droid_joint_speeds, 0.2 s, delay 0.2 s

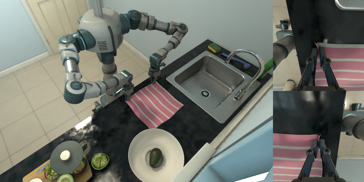R joints 91 24 -113 121 -104 71 8, 339 -51 916, 3 0 -100, -100 -3 -3, 6. L joints 70 55 -93 132 -113 84 -9, 330 194 916, 3 0 -100, 100 3 3, 7. Torso joints 430. Base. Camera 881 -390 1862, -47 36 -80, 60 80 1

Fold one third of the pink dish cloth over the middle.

[-0.01, 0.01, 0.00, -0.05, 0.02, -0.01, -0.06, 0.99, 0.01, -0.01, 0.01, -0.06, 0.01, -0.01, -0.05, 0.98, 0.000, 0.000, 0.000, 0.00]
